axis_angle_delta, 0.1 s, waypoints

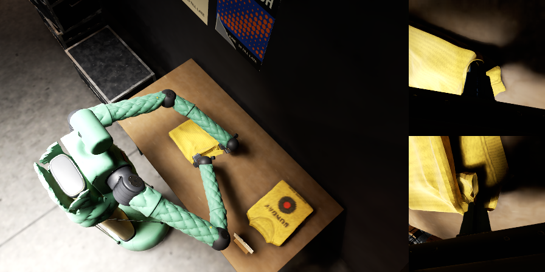R 542 -159 34, -1 51 -86, -5 -86 -51, 3. L 754 -172 34, -1 50 -86, -5 -86 -50, 3. Base. Camera 94 -910 2184, 26 36 -90, 78 -62 -3

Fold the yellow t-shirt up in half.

right position: 0.0 -0.1 -0.1; rotation: 0.94 -0.34 0.00 1.6; gripper: 0.5
left position: 0.1 -0.1 -0.1; rotation: 1.00 -0.06 0.00 1.6; gripper: 0.0
base: 0.0 0.0 0.0
